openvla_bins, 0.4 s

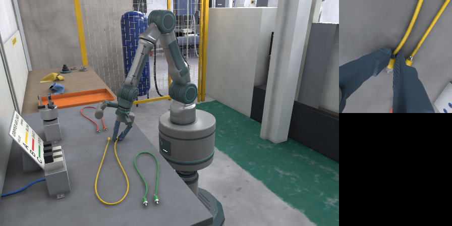R -269 129 1295, -30 91 29, -92 -19 -35, 10. Base. Camera 618, -1 -93 -38

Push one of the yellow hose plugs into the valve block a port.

124 96 111 130 84 138 1 128 128 128
